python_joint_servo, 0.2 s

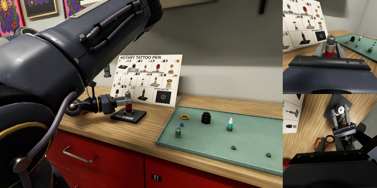R joints -2 59 58 63 -60 96 -70, 538 -1 195, 0 0 -100, -84 -55 0, 31. L joints 0 69 18 109 150 65 -29, 543 -98 82, 73 -68 -1, -68 -73 0, 42. Torso joints 530. Base. Camera 16 -403 288, 87 40 -29, 41 -91 -3
right.servo_j([-0.041, 1.034, 1.014, 1.106, -1.043, 1.674, -1.219])
right.gripper.move(0.031)
left.servo_j([0.000, 1.209, 0.317, 1.910, 2.613, 1.138, -0.506])
left.gripper.move(0.042)
torso.move(0.530)
base.move(0.000, 0.000, 0.000)

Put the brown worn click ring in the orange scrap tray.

right.servo_j([-0.148, 1.100, 1.014, 1.018, -1.072, 1.696, -1.295])
right.gripper.move(0.029)
left.servo_j([-0.004, 1.209, 0.313, 1.910, 2.625, 1.122, -0.508])
